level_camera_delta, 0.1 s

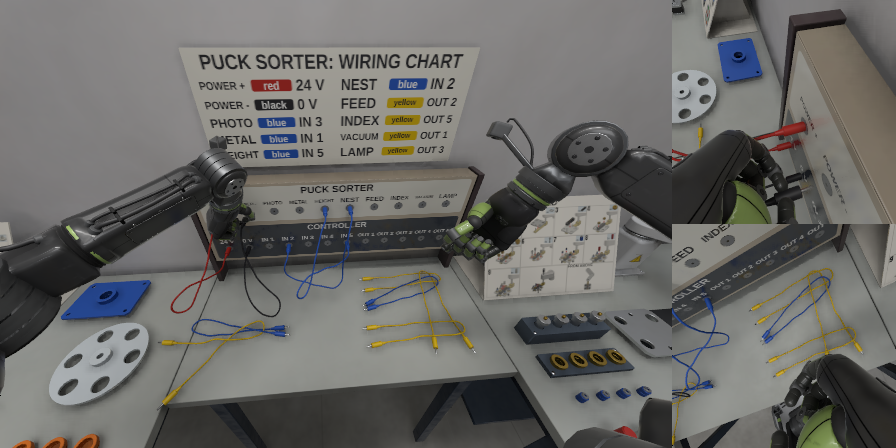R 187 280 312, -82 49 -29, 31 82 48, 14, tips 17 27 106, 17 67 108, 7 43 74, -10 40 66, -21 40 59. L -231 354 486, 32 77 55, 90 -42 8, 1, tips 18 -35 107, 18 -56 109, 7 -45 63, -10 -43 56, -22 -42 51. Base. Head -17 36. Camera 609, 0 59 81, 100 0 0

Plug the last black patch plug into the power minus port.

R500500500500500500501t500499500i500500500m500500499r500500500l500500500 L501501507501501500499t502484491i504516489m500500500r500500500l500500500 B500500500
